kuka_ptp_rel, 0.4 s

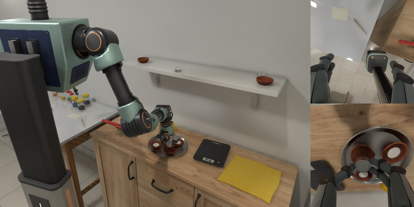R joints -13 25 91 20 -63 -71, 393 -405 77, 24 -8 -97, 30 95 -1, 31, tips 0 -24 146, 12 26 147, -12 24 147. L joints 16 19 99 20 -114 93, 482 335 273, 0 0 -100, 0 -100 0, 126, tips 0 75 145, 12 -74 147, -12 -74 147. Torso joints 940. Base. Camera -648 -700 834, 85 31 -43, 33 -94 -2

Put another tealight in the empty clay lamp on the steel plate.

R: PTP_REL {A1 0.18, A2 -0.24, A3 -0.66, A4 -0.11, A5 0.44, A6 -0.27}
R: GRIP(16.0)
